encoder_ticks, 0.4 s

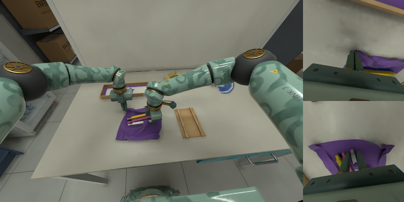R joints 103 15 -118 97 -111 74 -35, 458 -49 821, 0 0 -100, -100 -10 0, 21. L joints 103 12 -124 64 -87 82 -160, 554 115 822, -18 0 -98, 1 -100 0, 2. Torso joints 278. Base. Head -6 49. Camera 169 -8 1310, 66 -6 -75, -10 -100 0
3224,2221,706,3154,790,2889,1651,21,3217,2186,639,2777,1061,2980,227,2,278,0,0,2048,1985,2602

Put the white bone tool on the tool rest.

3222,2220,706,3154,788,2887,1653,21,3217,2186,639,2777,1061,2980,227,5,278,0,0,2048,1985,2602
